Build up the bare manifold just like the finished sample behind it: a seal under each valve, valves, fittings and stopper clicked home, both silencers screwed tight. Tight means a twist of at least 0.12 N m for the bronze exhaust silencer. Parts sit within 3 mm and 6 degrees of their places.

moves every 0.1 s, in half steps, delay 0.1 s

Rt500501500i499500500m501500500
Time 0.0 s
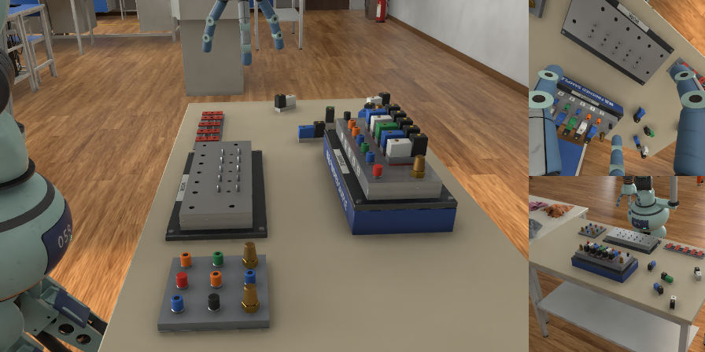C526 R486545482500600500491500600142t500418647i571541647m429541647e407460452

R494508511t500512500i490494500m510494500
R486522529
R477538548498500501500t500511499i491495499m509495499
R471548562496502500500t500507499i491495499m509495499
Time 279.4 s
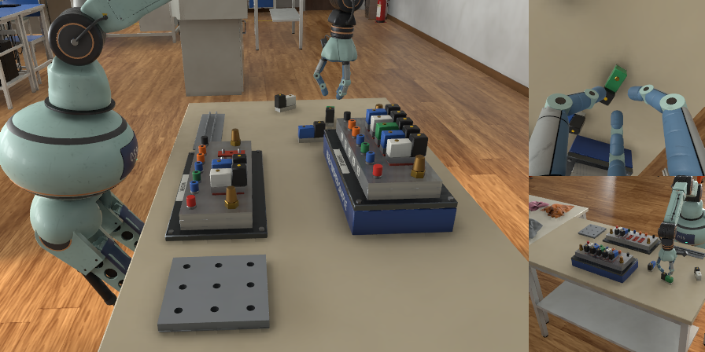C526 R544596577493600501599507484034t500475647i522513646m478513646e468506558

hold
hold
R498504496500498500500t500494500i505503500m495503500
R495510493t500491500i508504500m492504500
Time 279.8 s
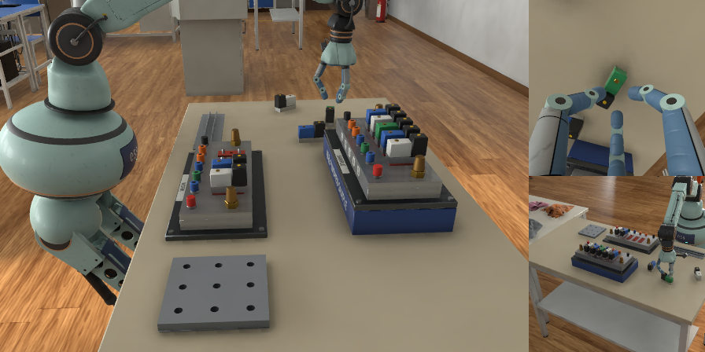C526 R544598577494600501599506484034t500475647i522513646m478513646e468506558

R496516495500498500500m493504500
R497520499
R500530500
R500538500
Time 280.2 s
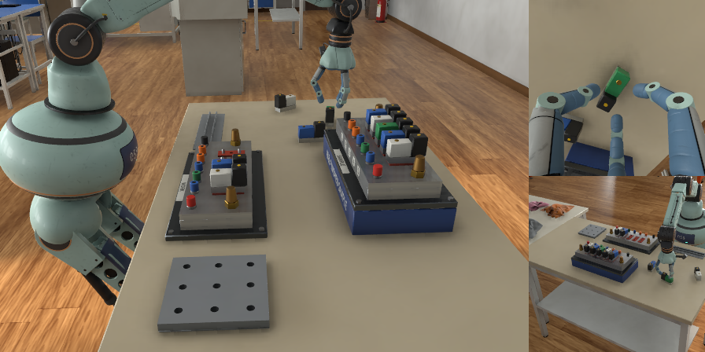C526 R543601576494600501599506486051t500466647i529516646m471517646e468507558

R499538498
R500532500
R500518500
hold
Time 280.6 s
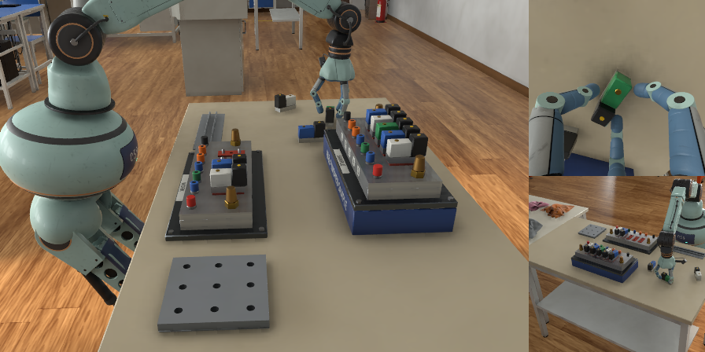C526 R543609576494600501599506486052t500466647i530517646m471517646e470510558

hold
Rt500506500i495498500m505497500
Rt500512500i490495500m510494500
Rt500512500i490495500m510494500
Ri490494500m510494500
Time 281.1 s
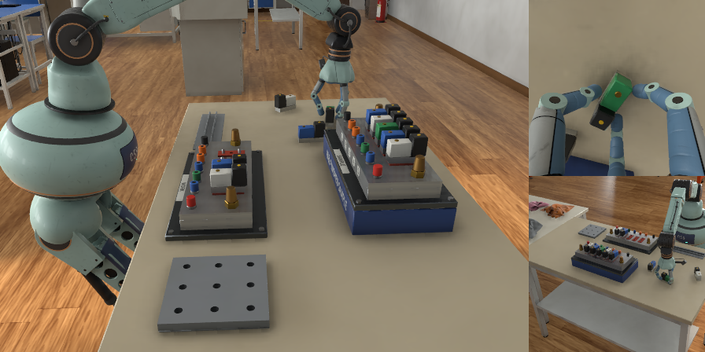C526 R543609576494600501599506486043t500471647i526515646m474515647e470511558

Rt500499500i496497500m501500500
Ri496497500m499500500
Rt500509496i493495496m508494496
Rt500522491i480487488m522486488
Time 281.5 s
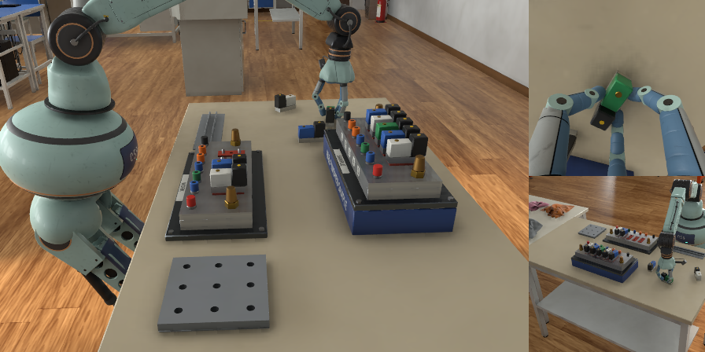C526 R543609576494600501599506486032t500474647i519512647m480513647e470511558

Rt500531484i470481477m533480477
Rt500532482i471480476m530480476
Rt500533481i481480483m519480482
Rt500530483i481482483m519482482
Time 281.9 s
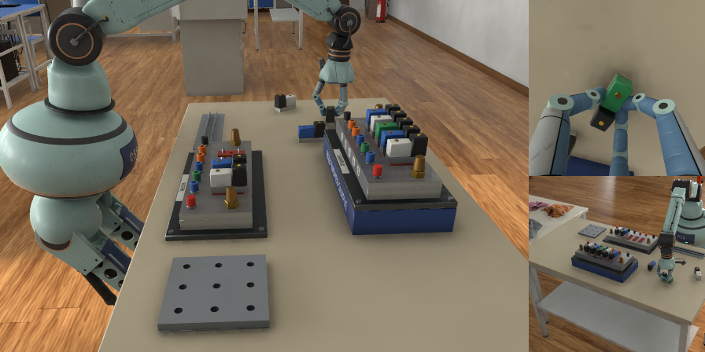C526 R543610576494600501599506486016t500477647i506511641m495511642e470511558

Rt500529485i482482485m518482484
Rt500528485i483483485m517482484
R500496500m517482485
R500480500t500527486i484483486m516483486
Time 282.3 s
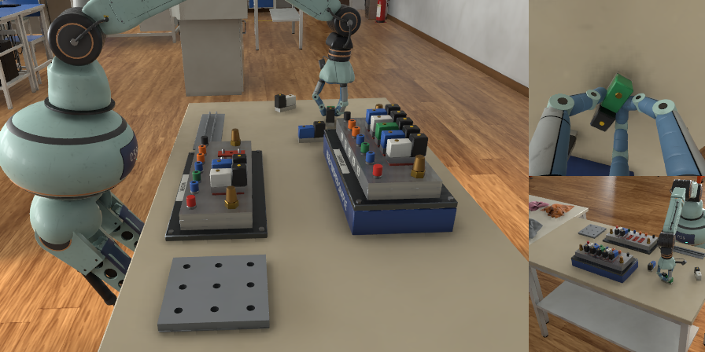C526 R543610576494600501599506486016t500477646i506511642m495511642e470511558

R499462498i485484486m515483486
R494440492500494500500
R485424480500486500500t500526487i486484487m515484487
R469428456499472498500i486484488m514484487
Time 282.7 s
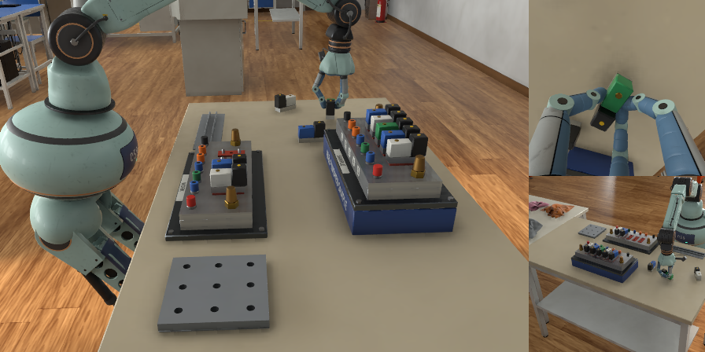C526 R543602575494600501599506487016t500477646i506511642m495511642e468506557

R456444434499460498500
R446464421500456500500
R443482413500454500500t500525487
R440494412499454498500
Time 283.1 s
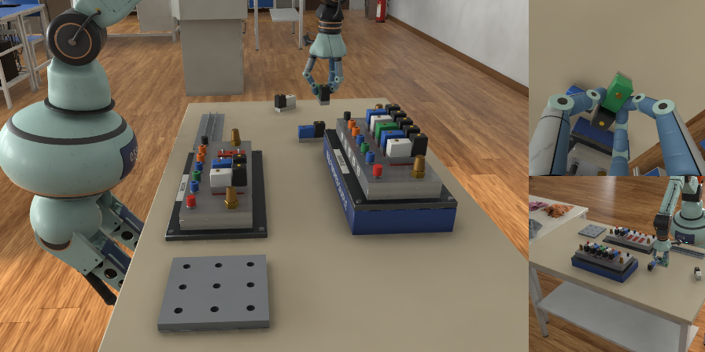C526 R534589562496600500599504514016t500477646i506511642m495511642e459490551

R440498412499454498500
R440498412500454500500
R440498412498454501500
R440498412497454499500
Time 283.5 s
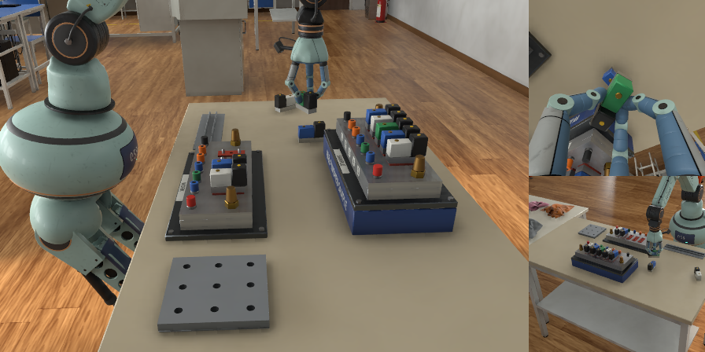C526 R521589542498600499588502548016t500477646i506511642m495511642e449479542

R439498410497454499500
R439498410498454501500
R440498412498454501500
R440500412497454499500
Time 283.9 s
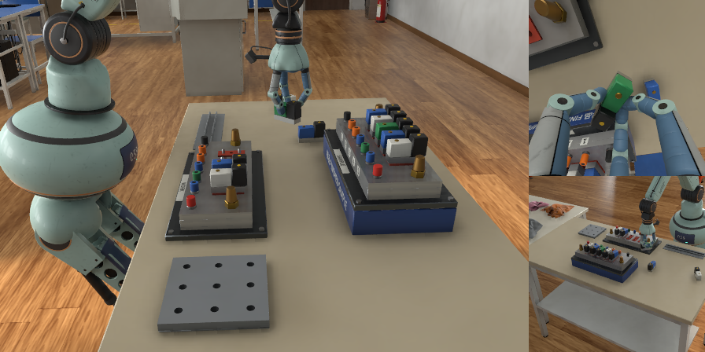C526 R508589523500600498566502575016t500477646i506511642m495511642e440473536

R441500414496454500500
R440498412496452502500
R440498412496454502500
R443500413496454500500
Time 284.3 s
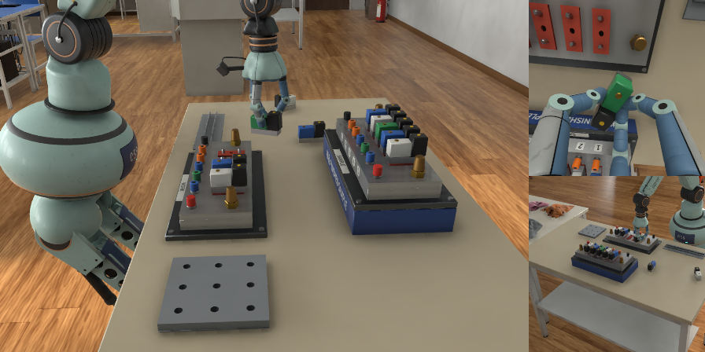C526 R494589503502600496535503593016t500477646i506511642m495511642e433469530

R442502411496454500500
R448504420496464502500
R452510429496472502500
R466518449496484502500
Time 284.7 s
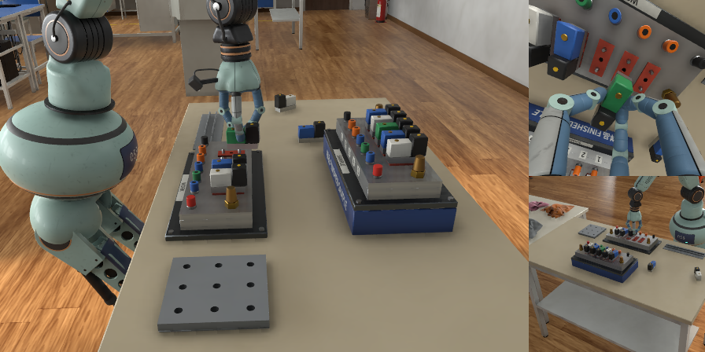C526 R482589484504600495504505600016t500477646i506511642m495511642e428467524

R479522470498494501500
R491516489
hold
hold
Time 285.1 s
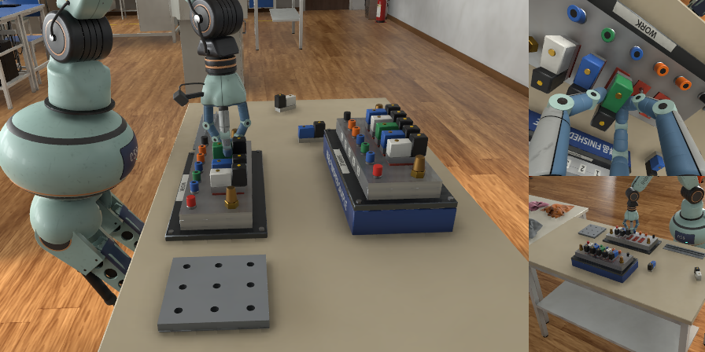C526 R477593476504600495497505600016t500477646i506511642m495511642e429468520

R500498500
hold
R502502499499500503500
R502506499
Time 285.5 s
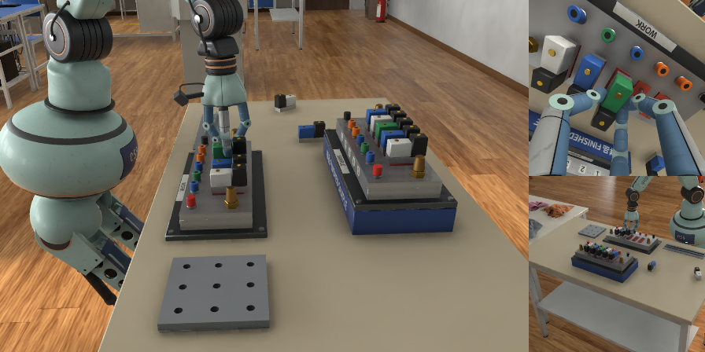C526 R477593476504600494497506600016t500477646i506511642m495511642e429468520

R500510500
R500510500
R500510500
R500508500
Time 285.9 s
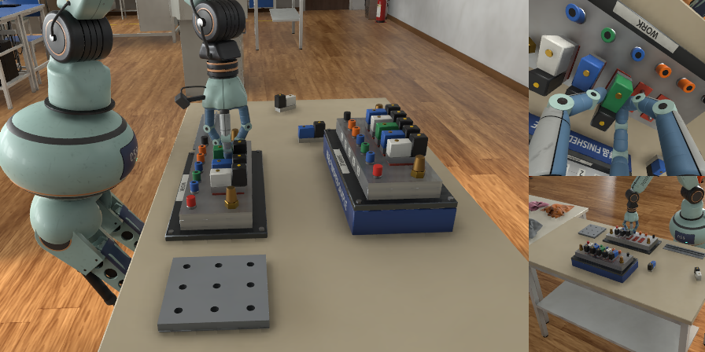C526 R477595476502600494497506600016t500477646i506511642m495511642e430469519

Rt500526487
hold
hold
R500504500
R500506500
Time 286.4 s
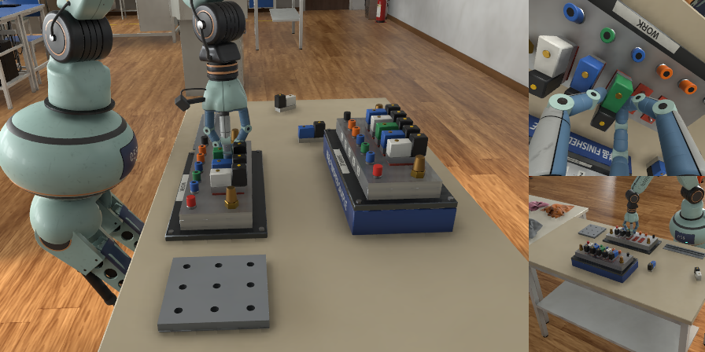C526 R477596476502600494497506600016t500477646i506511642m495511642e431470519

R500506500
R502510499
R502514499
R500518500
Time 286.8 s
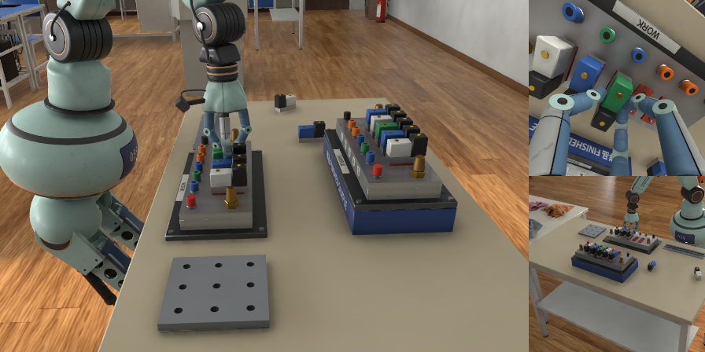C526 R477597476503600494497506600016t500477646i506511642m495511641e431470518

R500522500
R502522499501500502500i485484487m515484487
R500516500
Rt500527486m515483486
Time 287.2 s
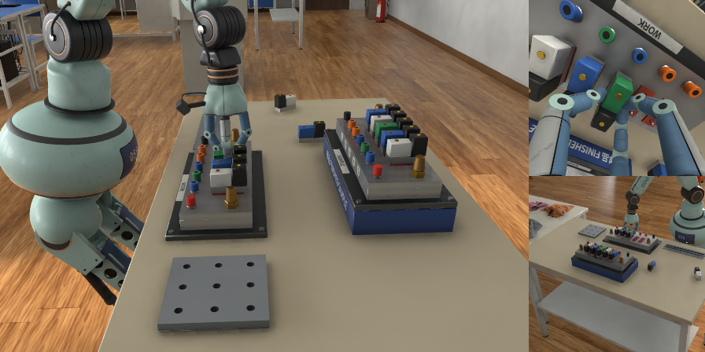C526 R477598476502600493497507600016t500477646i506511641m495511641e432471518

Ri484483486
hold
R500514500m516483486
R500506500
R500498500
R500496500
hold
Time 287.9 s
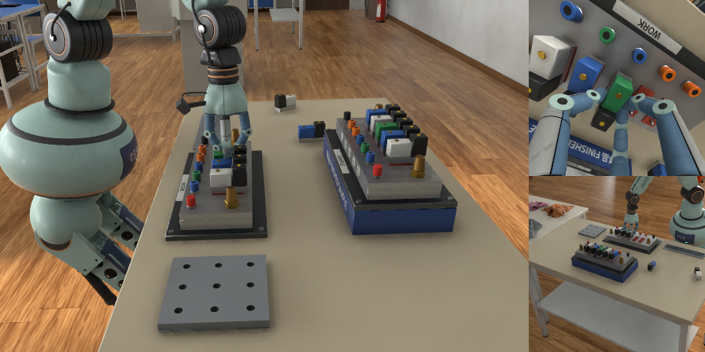C526 R477598476502600494497507600016t500477646i506511642m495511642e432471518

Ri485484486m515483486
Rt500526487i485484487m515483487
Rt500520491i488489491m512489491
Rt500507497i496496497m504495497
Rt500499500i501500500m499500500
R500494500t500497500i503501500m497501500
R500488500t500497500i503501500m497501500
R500482500
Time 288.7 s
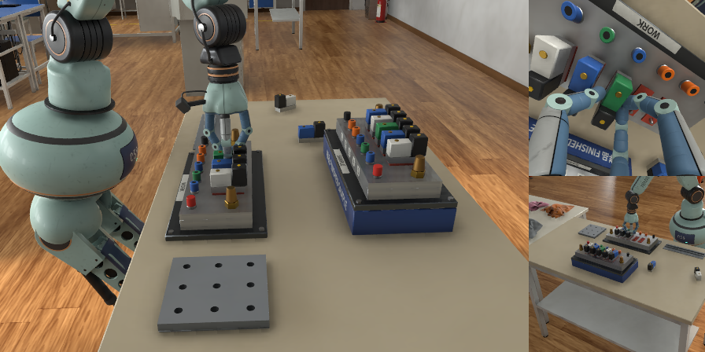C526 R477597476502600494497506600021t500474647i508512642m493513642e431470518

R501476502
R503464512t500502500
R509456527500504500500i503501501m497501501
R516462556502518499500i507501503m492501503
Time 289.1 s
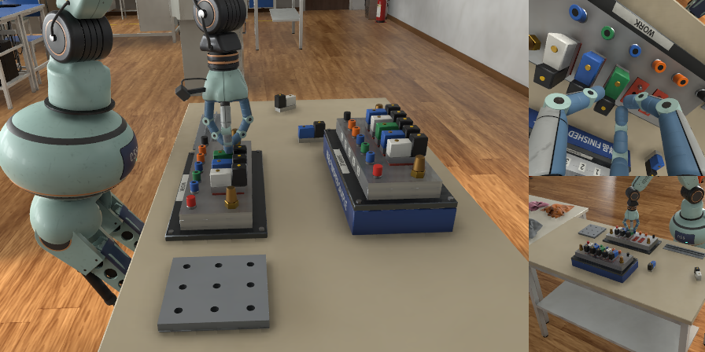C526 R478590478502600494497506600022t500474647i510513642m491513642e428468521

R526476584502534499500i509500503m490500503
R530488600504552498500i509500503m491500503
R532496604506564498500m494500502
R532498604506566498500i504500501m496500501
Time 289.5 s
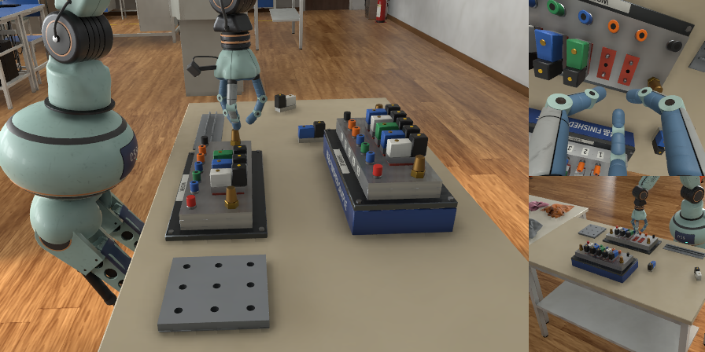C526 R483585497502600494528505596031t500475647i519513645m482513646e425465529

R532500606506568498500
R532502606506570498500
R532502606504568498500
R533502607504568500500
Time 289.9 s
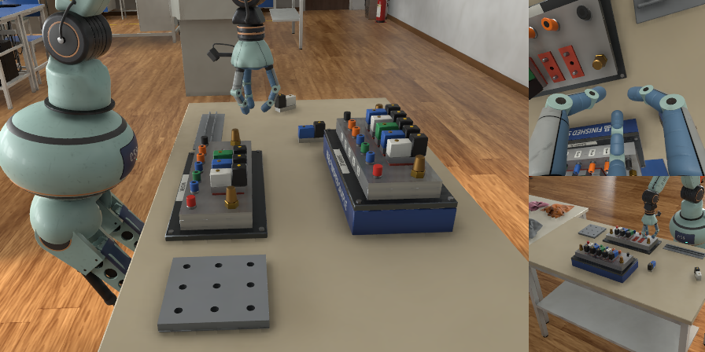C526 R490585520501600496572502570034t500475647i521513646m479513646e426464536

R533500607506570500500
R534500605506568500500
R534502605504568500500
R535502607504570500500
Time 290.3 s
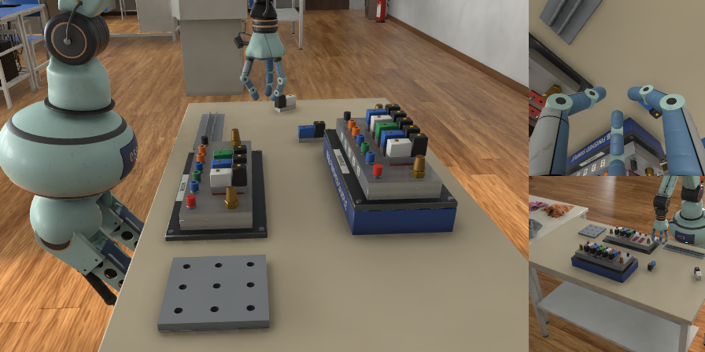C526 R497585543499600499597501525034t500475647i521513646m479513646e430466542

R533502607504570500500
R532502606504568500500
R534502605503568501500
R534500605503568501500
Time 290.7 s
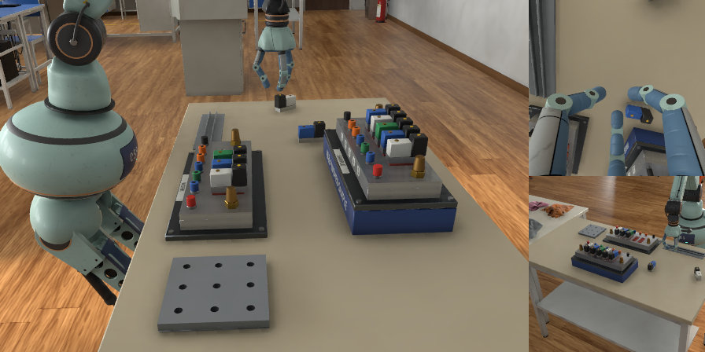C526 R504585567499600501596502473034t500475647i521513646m479513646e436470549

R533502607503568503500
R532506606503568503500
R532512606503568501500
R530528596503562501500
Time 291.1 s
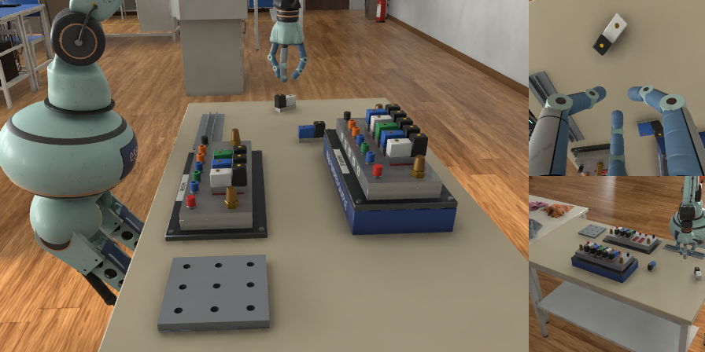C526 R511586590497600503570504428034t500475647i521513646m479513646e443477559

R526544578503550503500
R516554550503532501500
R506552519502514499500
R502532504
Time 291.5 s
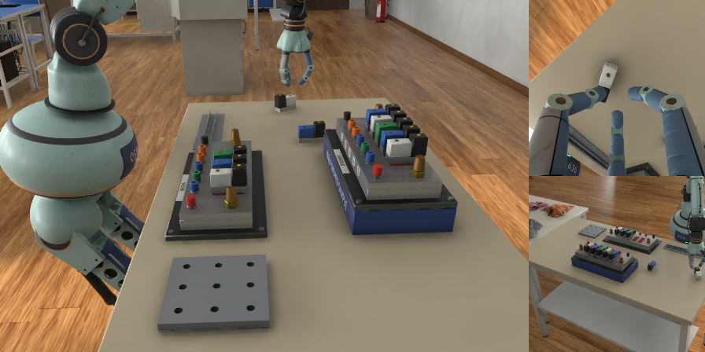C526 R516595605497600505544506410034t500475647i521513646m479513646e451486567

hold
hold
hold
R493504503500488500500t500491500i508504501m492504501
R484506509500476500500
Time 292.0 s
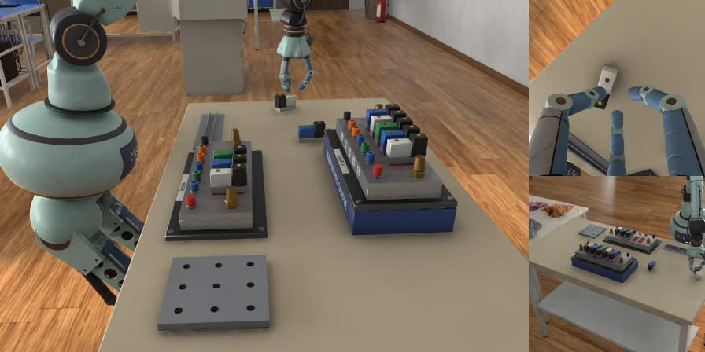C526 R516598605497600505543506410034t500475647i521513646m479513646e452488568

R482506509500474500500m493504500
R486506508500478500500i503502500
R493512503500488500500
R498520501
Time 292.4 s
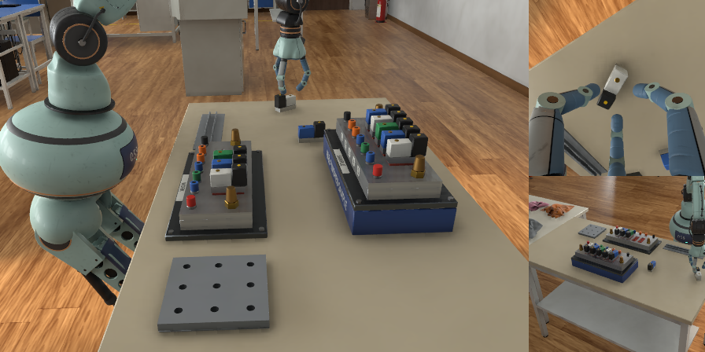C526 R512599607496600505558506419051t500466647i529517647m471517647e451488569

R500530500
R500538500
R499538498
R500530500
